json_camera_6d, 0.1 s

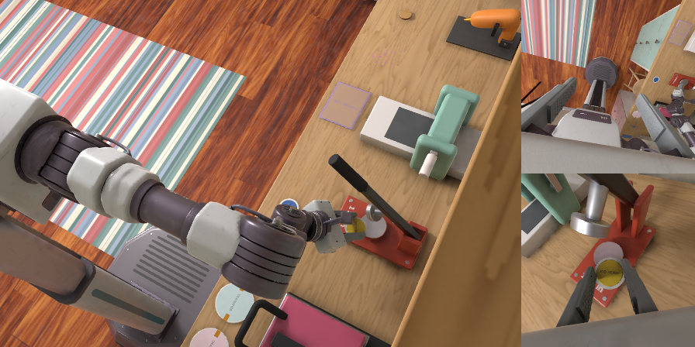R 226 122 1120, 78 6 63, 29 85 -44, 41. L -342 -377 886, 14 42 90, 87 39 -31, 104. Camera 1158, -14 -42 -90
{"right": {"position": [0.226, 0.122, 1.120], "rotation": [0.560, -0.526, -0.641, 0.291, 0.849, -0.442], "gripper": 0.041}, "left": {"position": [-0.342, -0.377, 0.886], "rotation": [0.480, -0.821, 0.310, 0.867, 0.389, -0.312], "gripper": 0.104}}

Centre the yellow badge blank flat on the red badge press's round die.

{"right": {"position": [0.253, 0.117, 1.128], "rotation": [0.561, -0.525, -0.640, 0.290, 0.849, -0.442], "gripper": 0.037}, "left": {"position": [-0.342, -0.377, 0.887], "rotation": [0.479, -0.821, 0.309, 0.867, 0.388, -0.313], "gripper": 0.104}}
